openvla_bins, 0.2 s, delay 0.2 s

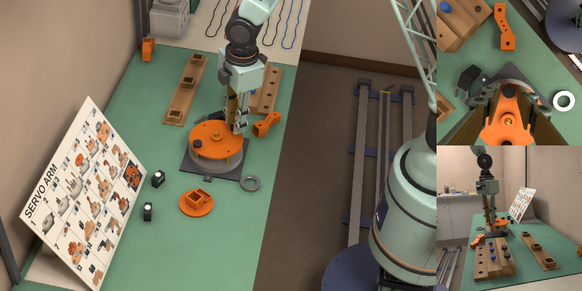R 50 -70 1816, -5 70 71, 46 65 -60, 36. Base. Camera 1339, 4 -71 -71

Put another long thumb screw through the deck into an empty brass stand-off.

130 114 135 129 115 113 62 128 128 128
